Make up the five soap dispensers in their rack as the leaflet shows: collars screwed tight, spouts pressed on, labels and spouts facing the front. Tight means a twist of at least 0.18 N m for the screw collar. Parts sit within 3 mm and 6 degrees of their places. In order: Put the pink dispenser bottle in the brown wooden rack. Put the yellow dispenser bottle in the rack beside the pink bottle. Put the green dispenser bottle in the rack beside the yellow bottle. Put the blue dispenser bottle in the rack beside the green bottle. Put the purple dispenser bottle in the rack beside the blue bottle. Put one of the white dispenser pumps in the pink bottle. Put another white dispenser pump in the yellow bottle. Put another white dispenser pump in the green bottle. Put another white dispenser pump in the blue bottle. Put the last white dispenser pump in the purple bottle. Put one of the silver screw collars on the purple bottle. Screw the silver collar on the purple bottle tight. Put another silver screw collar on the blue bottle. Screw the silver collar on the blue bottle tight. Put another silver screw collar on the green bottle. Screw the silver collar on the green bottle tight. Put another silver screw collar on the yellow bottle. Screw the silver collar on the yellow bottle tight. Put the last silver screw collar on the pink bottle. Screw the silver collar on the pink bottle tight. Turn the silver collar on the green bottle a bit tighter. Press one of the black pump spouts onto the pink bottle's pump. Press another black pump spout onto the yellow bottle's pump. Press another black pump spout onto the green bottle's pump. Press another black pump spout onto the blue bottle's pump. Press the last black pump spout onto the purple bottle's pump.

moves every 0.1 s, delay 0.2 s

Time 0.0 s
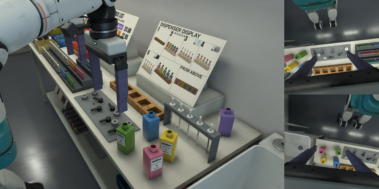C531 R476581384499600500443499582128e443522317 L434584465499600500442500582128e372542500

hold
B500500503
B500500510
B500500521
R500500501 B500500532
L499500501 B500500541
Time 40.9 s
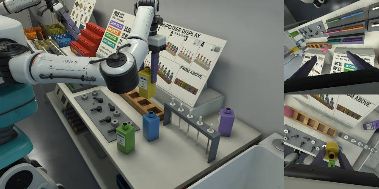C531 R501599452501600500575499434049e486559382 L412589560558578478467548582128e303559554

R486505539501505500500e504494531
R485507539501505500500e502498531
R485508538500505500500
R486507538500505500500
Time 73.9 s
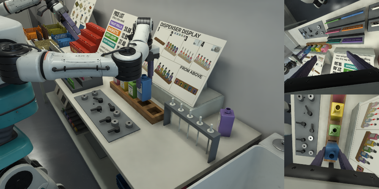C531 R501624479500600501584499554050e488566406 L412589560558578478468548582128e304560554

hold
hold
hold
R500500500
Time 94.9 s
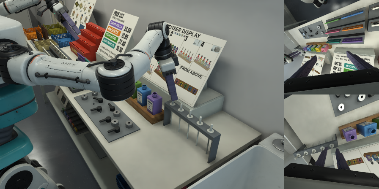C531 R530616444526597503490499600038e483561373 L412589560558578478468548582128e303560554

R500506500
R500506500
R500506500
R500505500
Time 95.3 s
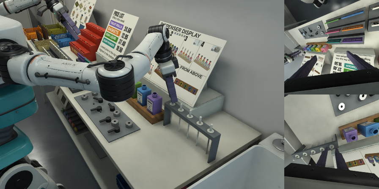C531 R530618444526597503490499600030e483562373 L412589560558578478468548582128e303560554

R500505500500500501496
R501506499
R501506499
R500504499
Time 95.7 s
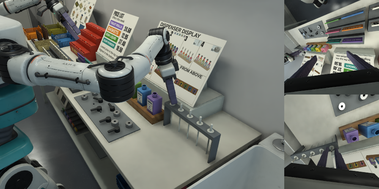C531 R530621444525597503490499600026e483562373 L412589560558578478468548582128e303560554

hold
hold
R500500501500500500474
hold
R500500500
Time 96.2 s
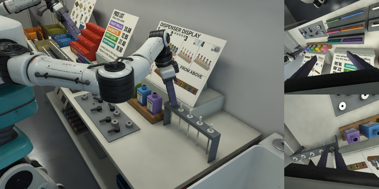C531 R530622443525597503490499600026e483562372 L412589560558578478468548582128e303560554

hold
hold
hold
R500496500
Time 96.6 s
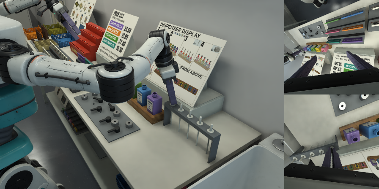C531 R530622444525597503490499600007e483562372 L412589560558578478468548582128e303560554

R500490500
R500483500
R500478500
R500471501e501490504 Le500500499
R500465501
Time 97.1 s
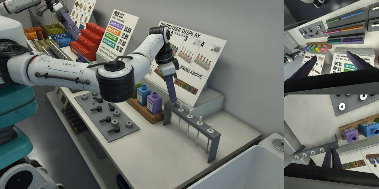C531 R530615443525597503490499600007e483561373 L412589560558578478468548582128e303560554

R500462500
R500462500499500500500
R499461501
R497463504
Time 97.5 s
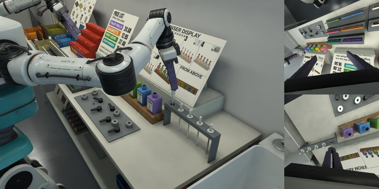C531 R530601444525597504490499600007e484556376 L412589560558578478468548582128e303560554

R490474514
R483487525
R479495530
R477498531
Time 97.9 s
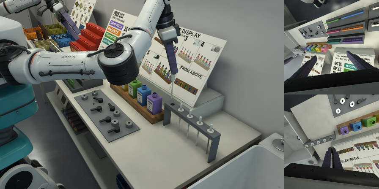C531 R527587448525597503490499600007e485552383 L412589559558578478468548582128e303560554

R477500531
R478501532e502493523
R478501533e501492524
R477500532e499490524
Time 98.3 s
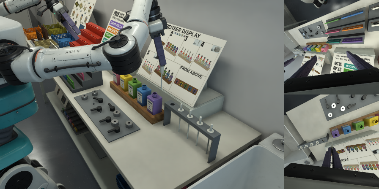C531 R517587462525597502490500600007e487550393 L412589560558578478467548582128e303560554

R478500532e497488524
R478500532
R477500532
R477501532e494490527
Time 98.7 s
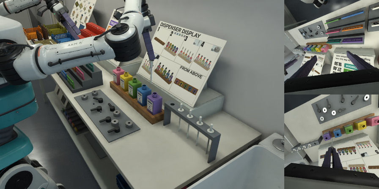C531 R507587476525597502491500600007e486545405 L412589560558578478467548582128e303560554

R477500532e492486527
R477499532e491490528
R477500532e490494529
R478500532
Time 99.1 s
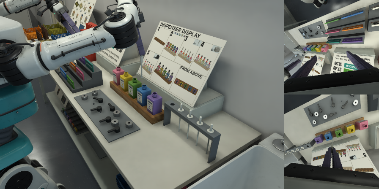C531 R497587491525597502490500600007e482541418 L412589560558578478467548582128e303560554

R477499532
R476500532
R477501532
R477500532
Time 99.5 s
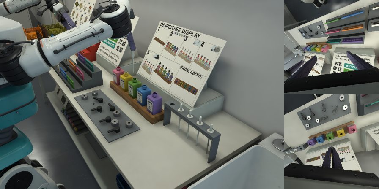C531 R486587505525597502490500600007e476539433 L412589560558578478467548582128e303560554

R477500532
R478500531
R479500530
R481501527
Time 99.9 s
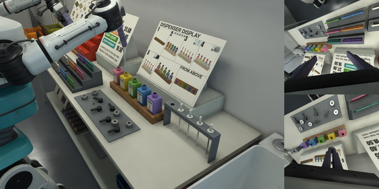C531 R475587521525597502491500600007e467538447 L412589560558578478467548582128e303560554

R486505521
R491509513
R496510506
R499508502
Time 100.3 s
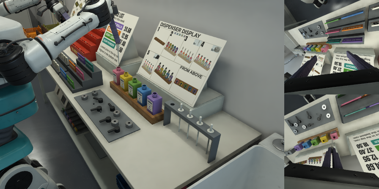C531 R468589530525597502490500600007e459539456 L412589560558578478467548582128e303560554

R500505501
hold
hold
hold
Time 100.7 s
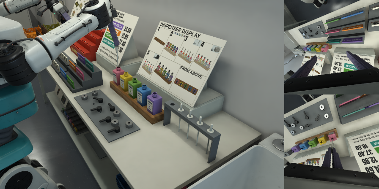C531 R468591531525597503490500600007e459541456 L412589560558578478468548582128e303560554

R500500499
R501502499
R501505500
R501506500
R501505500
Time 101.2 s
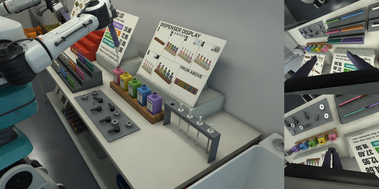C531 R468592531525597503490500600007e460541456 L412589560558578478468548582128e303560554

R500505500
R500506500
R500506500
R500505500
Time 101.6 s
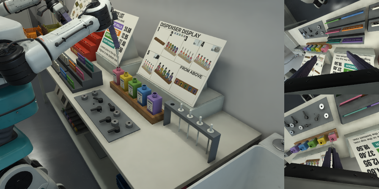C531 R468595531525597503490500600007e460542455 L412589560558578478468548582128e303560554

R500505500
R500505500
R499505500
R499506500
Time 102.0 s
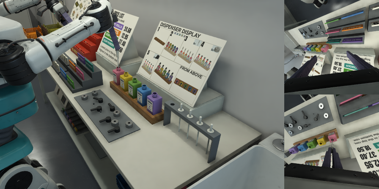C531 R468597531525597503490500600007e461543455 L412589560558578478468548582128e303560554

R500506500
R501505500
R501505500
R500506500
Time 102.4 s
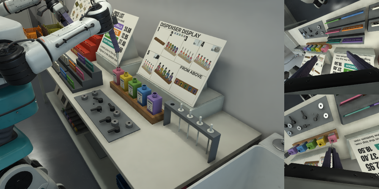C531 R468600531525597503490500600007e461545455 L412589560558578478468548582128e303560554

R500505500
R500505500
R500505499
R500506499
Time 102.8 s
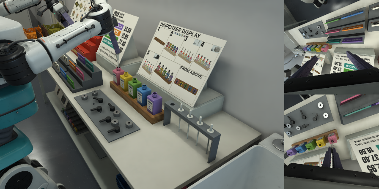C531 R468602531525597503490500600007e462546455 L412589560558578478468548582128e303560554

R500506500
R500505501
R500505501
R500505500
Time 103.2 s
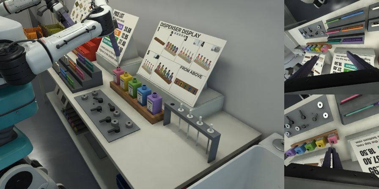C531 R468605531525597503490500600007e462547455 L412589560558578478468548582128e303560554

R500505500
R500506500
R500506500
R500505500
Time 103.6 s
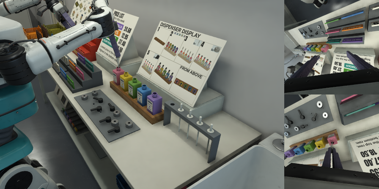C531 R468607531525597503490500600007e463548455 L412589560558578478468548582128e303560554

R500505500
R500506500
R500506500
R500505500
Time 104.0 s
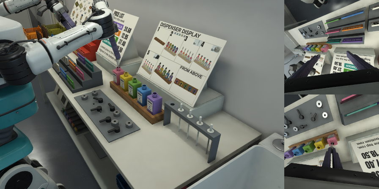C531 R468609531525597503490500600007e463549455 L412589560558578478468548582128e303560554

R501505500
R501505500
R500505500
R499505500
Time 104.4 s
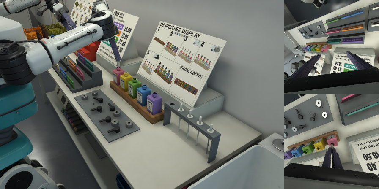C531 R469612531525597503490500600007e463550455 L412589560558578478468548582128e303560554

R499506500
R500506500
R500505500
R500505500
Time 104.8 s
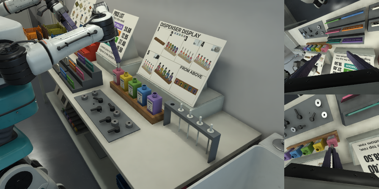C531 R468614531525597503490500600007e464552455 L412589560558578478468548582128e303560554

R500505500
R500506500
R500506500
R500505500
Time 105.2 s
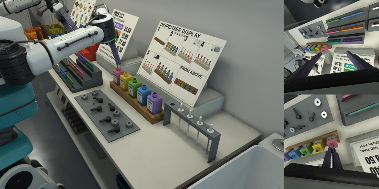C531 R468617531525597503490500600007e464553455 L412589560558578478468548582128e303560554

R500505500
R500505500
R500503500
R500502500
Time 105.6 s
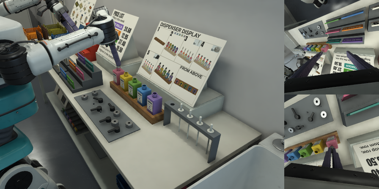C531 R468619531525597503490500600007e464554455 L412589560558578478468548582128e303560554

R500502500
hold
R500501500
R500501500
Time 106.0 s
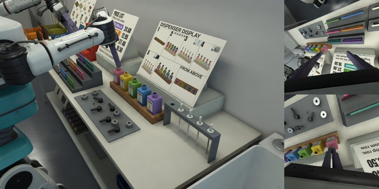C531 R468620531525597503490500600007e464554455 L412589560558578478468548582128e303560554

R500501500
R500501500
hold
hold
